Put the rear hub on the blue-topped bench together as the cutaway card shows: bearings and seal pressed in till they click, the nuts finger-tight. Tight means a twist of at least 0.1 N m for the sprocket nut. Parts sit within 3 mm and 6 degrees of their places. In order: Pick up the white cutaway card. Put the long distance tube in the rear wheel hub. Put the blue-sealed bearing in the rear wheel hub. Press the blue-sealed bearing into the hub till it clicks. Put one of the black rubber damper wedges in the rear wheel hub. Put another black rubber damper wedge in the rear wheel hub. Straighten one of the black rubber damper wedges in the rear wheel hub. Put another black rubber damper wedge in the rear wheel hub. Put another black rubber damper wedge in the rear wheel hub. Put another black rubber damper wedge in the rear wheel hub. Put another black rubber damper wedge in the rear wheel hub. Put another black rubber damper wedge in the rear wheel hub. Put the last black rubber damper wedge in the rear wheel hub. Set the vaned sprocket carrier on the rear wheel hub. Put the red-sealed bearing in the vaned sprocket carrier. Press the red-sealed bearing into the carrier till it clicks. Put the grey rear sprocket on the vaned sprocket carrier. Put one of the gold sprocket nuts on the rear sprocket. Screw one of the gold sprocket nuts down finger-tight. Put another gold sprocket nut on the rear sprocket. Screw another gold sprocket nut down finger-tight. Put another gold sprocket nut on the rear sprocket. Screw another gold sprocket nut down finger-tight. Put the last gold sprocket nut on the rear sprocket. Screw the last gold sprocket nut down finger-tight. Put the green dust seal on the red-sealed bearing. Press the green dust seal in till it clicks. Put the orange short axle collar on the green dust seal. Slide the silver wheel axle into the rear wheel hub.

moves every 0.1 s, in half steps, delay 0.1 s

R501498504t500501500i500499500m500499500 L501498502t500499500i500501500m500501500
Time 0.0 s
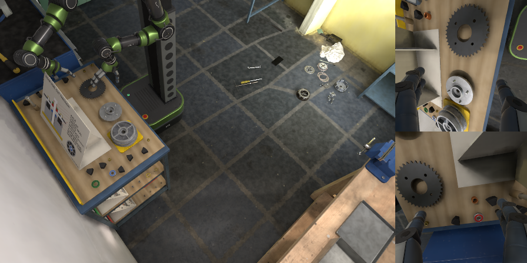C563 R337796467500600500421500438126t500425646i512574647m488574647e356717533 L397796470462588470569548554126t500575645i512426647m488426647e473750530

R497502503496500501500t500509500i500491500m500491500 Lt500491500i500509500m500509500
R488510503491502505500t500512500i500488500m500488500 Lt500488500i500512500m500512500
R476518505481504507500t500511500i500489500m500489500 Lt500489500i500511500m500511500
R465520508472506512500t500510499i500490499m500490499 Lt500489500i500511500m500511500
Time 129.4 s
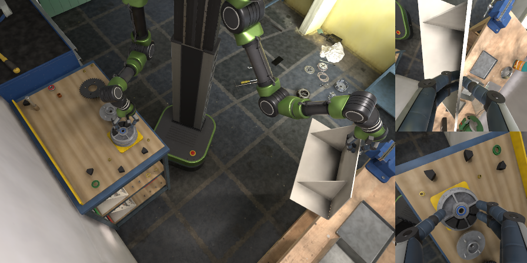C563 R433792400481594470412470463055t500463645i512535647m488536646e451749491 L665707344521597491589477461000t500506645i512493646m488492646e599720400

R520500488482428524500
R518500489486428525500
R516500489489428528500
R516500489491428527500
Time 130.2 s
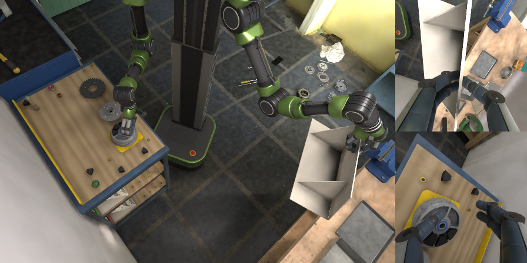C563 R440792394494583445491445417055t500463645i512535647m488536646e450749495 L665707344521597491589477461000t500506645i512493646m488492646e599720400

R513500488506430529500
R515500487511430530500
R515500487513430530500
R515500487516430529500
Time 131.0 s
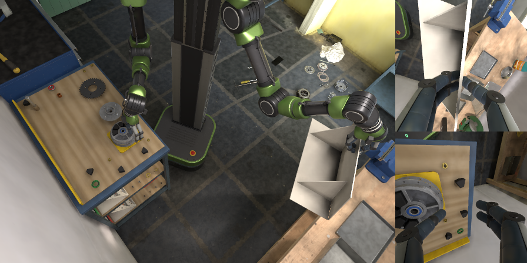C563 R447793388506593464574471439055t500463645i512535647m488536646e450749483 L665707344521597491589477461000t500506645i512493646m488492646e599720400

R520510482536436519500 Lt500478487m500520489
R522512481540436516500
R520514482537436513500
R518518482531434508500
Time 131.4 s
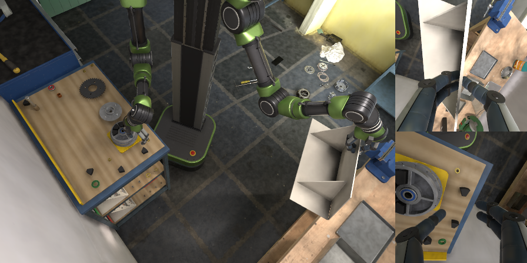C563 R450796385506599489595491469055t500463645i512535647m488536646e452748471 L665707344521597491589477461000t500506645i512493646m488492646e599720400

R515520487519430507500
R514522490508426506500
R510524493501424504500
R509524495499426502500
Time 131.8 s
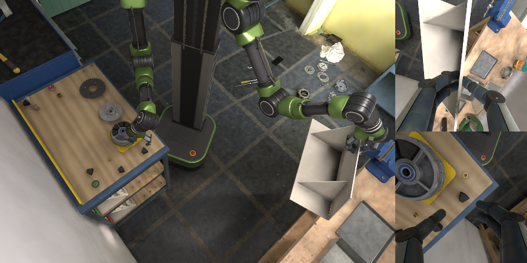C563 R453800383504600501599496512055t500463645i512535647m488536646e453748470 L665707344521597491589477461000t500506645i512493646m488492646e599720400

R506518498498450501500
R502508501498474501500
hold
R499500502
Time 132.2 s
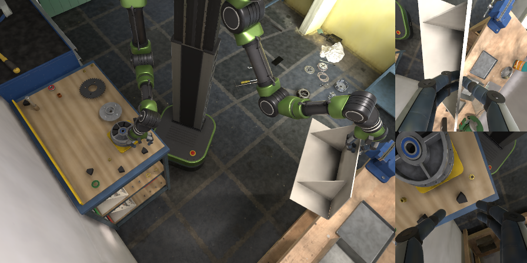C563 R454802382503600501594497534055t500463645i512535647m488536646e453748472 L665707344521597491589477461000t500506645i512493646m488492646e599720400

hold
R499502502500496500500
R501510502498474501500
R502520501498448501500
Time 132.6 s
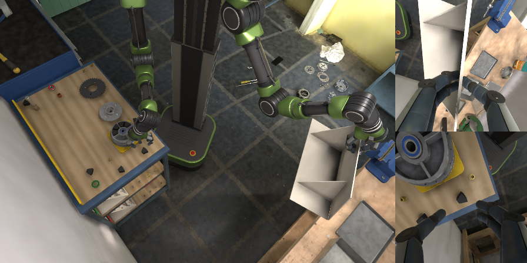C563 R454803382503600501592497539055t500463645i512535647m488536646e452748473 L665707344521597491589477461000t500506645i512493646m488492646e599720400

R502528501499430502500
R502532499497426503500
R500532500496430501500
R499530502496436501500
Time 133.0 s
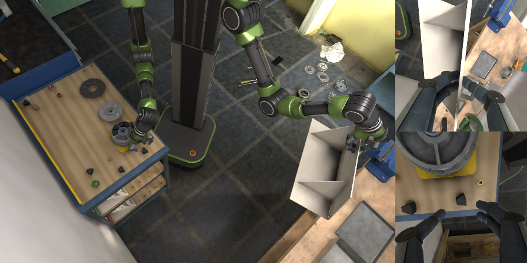C563 R455808381501600501567499574055t500463645i512535647m488536646e451749479 L665707344521597491589477461000t500506645i512493646m488492646e599720400

R499526502496452501500
R499522502498468501500
R499514502498484499500
hold
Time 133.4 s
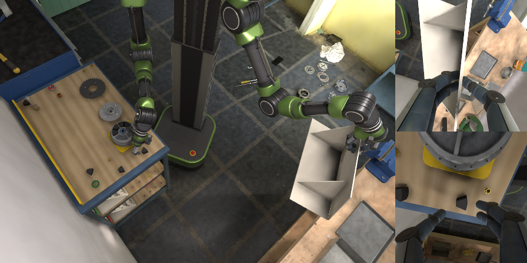C563 R455813381500600500548500588055t500463645i512535647m488536646e451749482 L665707344521597491589477461000t500506645i512493646m488492646e599720400

hold
hold
R499498502500500500500
hold
hold
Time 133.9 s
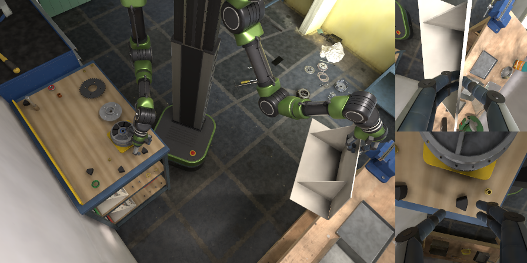C563 R455813381500600500547500588055t500463645i512535647m488536646e450749483 L665707344521597491589477461000t500506645i512493646m488492646e599720400

R499512502t500504500i500496500m500496500
R499524504500502500500t500510500i500495500m500490500
R499532504t500505500i500495500m500495500
R499534504t500505500i500495500m500495500
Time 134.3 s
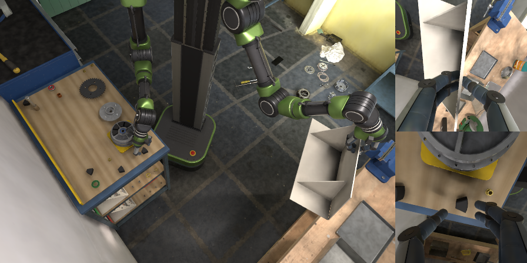C563 R455815381500600500548500588046t500469646i512532647m488531647e450749482 L665707344521597491589477461000t500506645i512493646m488492646e599720400

R499532502t500503500i500495500m500496500
R499528502t500503499i500498499m500498499
R499518504t500510497i500493498m500493498
Rt500503500i500498500m500498500
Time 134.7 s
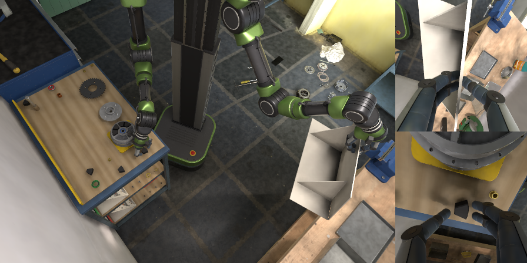C563 R455821381500600500548500588037t500472645i512527646m488527646e451749481 L665707344521597491589477461000t500506645i512493646m488492646e599720400

Rt500506499i500494500m500495500
Rt500496502i500501501m500502501
hold
Rt500496501
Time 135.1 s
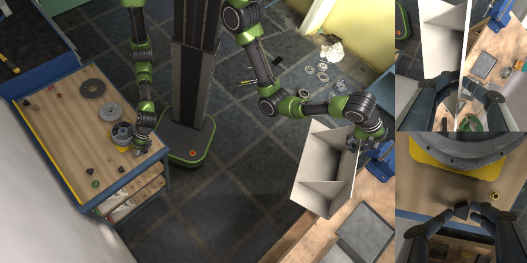C563 R455822382500600500548500588031t500476645i512524646m488524646e451749481 L665707344521597491589477461000t500506645i512493646m488492646e599720400

Rt500504500i500496500m500497500
hold
Rt500505500i500495500
Rt500505500i500495500m500496500
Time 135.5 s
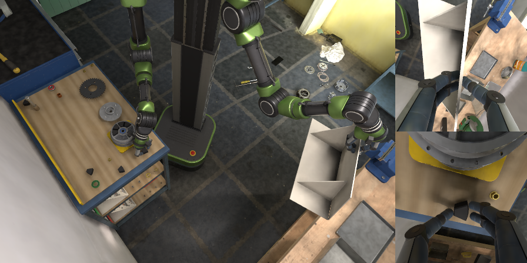C563 R455822382500600500548500588027t500478645i512522646m488523646e451749481 L665707344521597491589477461000t500506645i512493646m488492646e599720400

Rt500505500i500495500m500496500
Rt500499500i500501500
Rt500503499i500498499m500499500
Rt500508497i500494498m500496499
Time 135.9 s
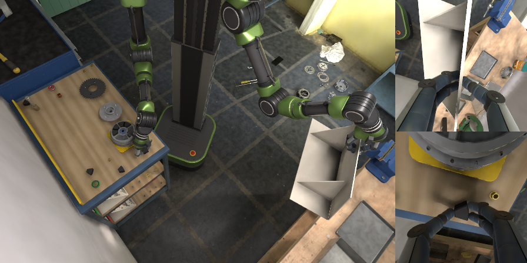C563 R455822382500600500548500588024t500479646i512520647m488520646e451749481 L665707344521597491589477461000t500506645i512493646m488492646e599720400

Rt500513495i500490497m500493498
Rt500513495i500489497m500491497
hold
hold
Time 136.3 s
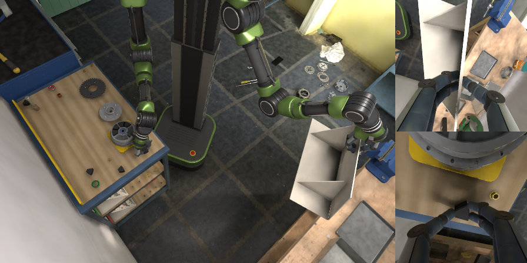C563 R455822382500600500548500588021t500482645i512520647m488520646e451749481 L665707344521597491589477461000t500506645i512493646m488492646e599720400

hold
hold
R499484502500502500500
R499468502500508500500
R497452503500522500500
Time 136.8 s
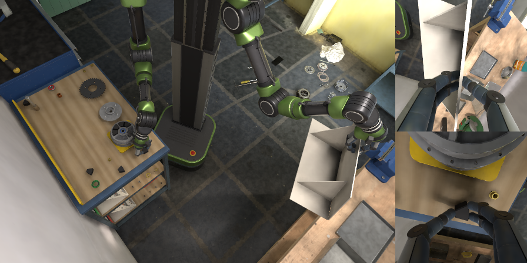C563 R455820382500600500549500587021t500482645i512520647m488520646e451749482 L665707344521597491589477461000t500506645i512493646m488492646e599720400

R497444503500540500500
R495438505502554499500
R492434508502564499500
R485436513502568499500
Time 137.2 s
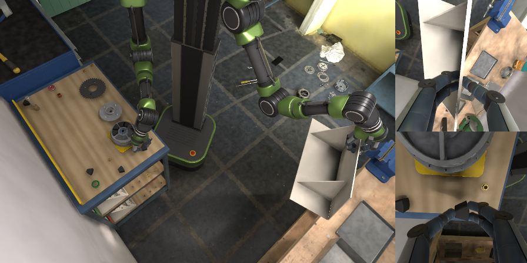C563 R454811382500600500568499573021t500482645i512520647m488520646e451749481 L665707344521597491589477461000t500506645i512493646m488492646e599720400

R480440518502570499500
R472448525502572499500
R466458533502572499500
R458470537502572499500
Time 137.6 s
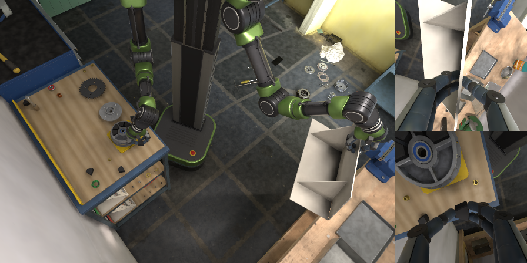C563 R451801385501600500593499537021t500482645i512520647m488520646e452749477 L665707344521597491589477461000t500506645i512493646m488492646e599720400

R456482542501570498500
R450490545501570498500
R451496547502568499500
R452498545502564499500
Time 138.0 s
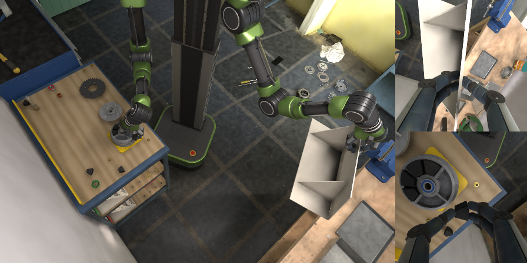C563 R443797392503600500600497495021t500482645i512520647m488520646e451749477 L665707344521597491589477461000t500506645i512493646m488492646e599720400

R456500542500556500500
R467508532500542500500
R479514522500528500500
R489514511502514499500
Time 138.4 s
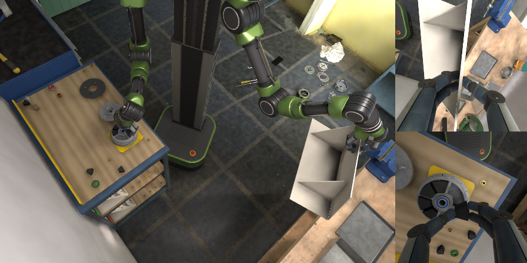C563 R436798399503600499593497463021t500482645i512520647m488520646e450749479 L665707344521597491589477461000t500506645i512493646m488492646e599720400

Rt500511497i500489496m500490497
hold
hold
hold
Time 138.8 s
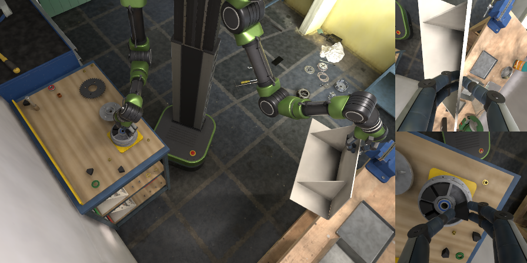C563 R435800399503600499591497459021t500481645i512519646m488520646e450749479 L665707344521597491589477461000t500506645i512493646m488492646e599720400

hold
hold
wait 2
R499510504
R502520506
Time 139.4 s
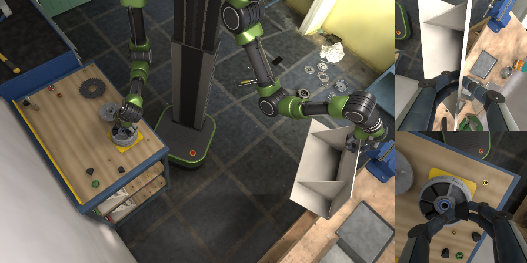C563 R435800399503600499591497460021t500481645i512519646m488520646e450749479 L665707344521597491589477461000t500506645i512493646m488492646e599720400

R502526506500498500500
R499524504
R498520501
R498516501
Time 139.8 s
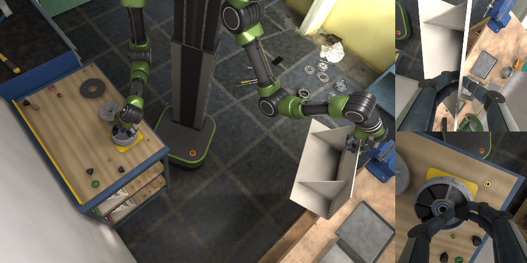C563 R436804400503600500592497460021t500481645i512519646m488520646e450749480 L665707344521597491589477461000t500506645i512493646m488492646e599720400

hold
hold
hold
Rt500508497i500492497m500493497
R497500503t500503499i500497499m500497499
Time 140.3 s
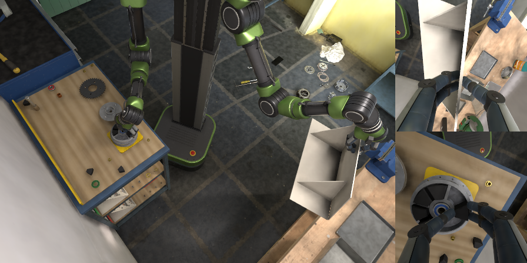C563 R436806399503600499592497460021t500481645i512519646m488520646e450749479 L665707344521597491589477461000t500506645i512493646m488492646e599720400

Rt500499500i500501500m500501500
Rt500498500i500502500m500502500
Rt500497500i500503500m500504500
Rt500496500i500504500m500504500
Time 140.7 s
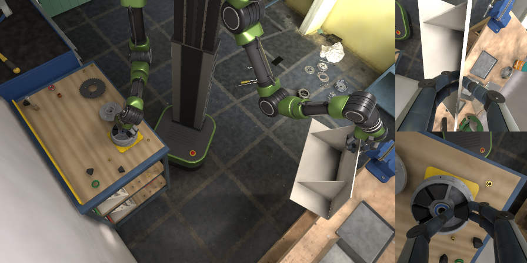C563 R436806399503600499592497460025t500479645i512521646m488521646e450749479 L665707344521597491589477461000t500506645i512493646m488492646e599720400

Rt500493500i500506500m500506500
hold
Ri500504500
hold
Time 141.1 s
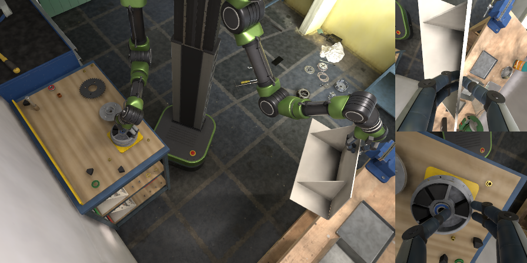C563 R436806399503600499592497460037t500472645i512526646m488527646e450749479 L665707344521597491589477461000t500506645i512493646m488492646e599720400

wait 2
R499482502500496500500
R499466496500490500500
R494458471498476501500
R489462439499462502500
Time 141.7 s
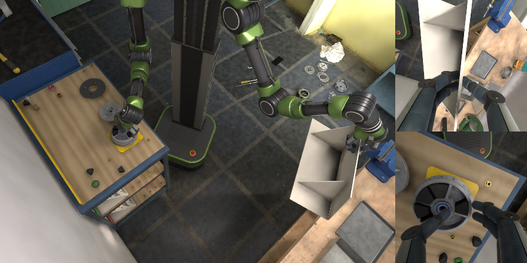C563 R436802399503600500593497464039t500471645i512528647m488528646e450749479 L665707344521597491589477461000t500506645i512493646m488492646e599720400

R484474407499448502500
R481486387501438502500
R478496377501432502500
R478500377499430502500
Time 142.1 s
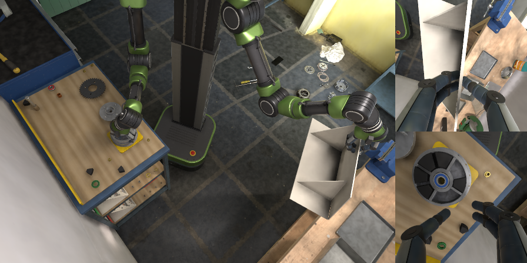C563 R433798385502600500599498490039t500471645i512528647m488528646e450748469 L665707344521597491589477461000t500506645i512493646m488492646e599720400

R477508380496430501500
R479520388496430501500
R483546411496438501500
R489566439496446501500
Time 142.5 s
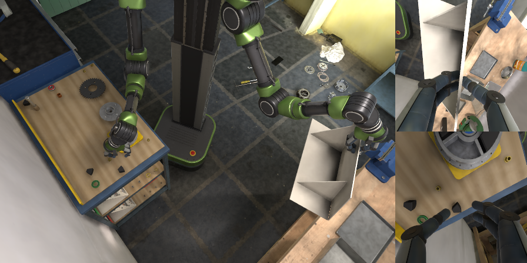C563 R429801360501600502593499537039t500471645i512528647m488528646e448742452 L665707344521597491589477461000t500506645i512493646m488492646e599720400

R494568471496462501500
R497554490496476499500
R499534502498488499500
R499516504
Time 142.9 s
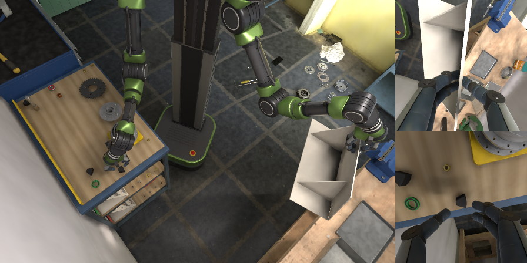C563 R428811354500600501583500556039t500471645i512528647m488528646e447741449 L665707344521597491589477461000t500506645i512493646m488492646e599720400

hold
R499500502498500501500
hold
hold
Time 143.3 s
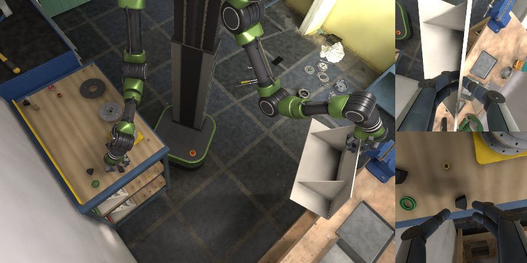C563 R428813354500600500581499558039t500471645i512528647m488528646e447741450 L665707344521597491589477461000t500506645i512493646m488492646e599720400

hold
R499510504t500502500i500499500m500499500
R499522504500502500500t500508498i500494499m500494499
R497532505t500502500i500498500m500499500
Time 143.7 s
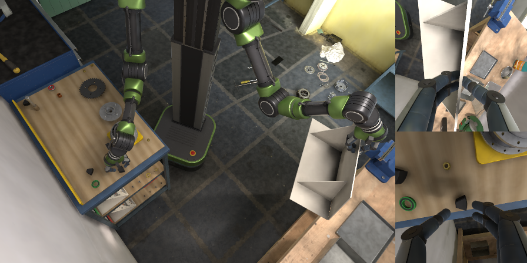C563 R428814354500600500582500558038t500472645i512528646m488527646e447742450 L665707344521597491589477461000t500506645i512493646m488492646e599720400

R497534503t500508498i500493499m500493499
R499532502t500498501i500500501m500500501
R499526502
R499516502
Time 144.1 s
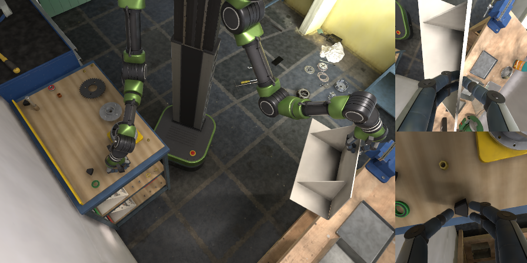C563 R428820354500600500582500557029t500477645i512523646m488523646e447741448 L665707344521597491589477461000t500506645i512493646m488492646e599720400

Ri500501500
hold
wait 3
Rt500505500i500495500m500495500
hold
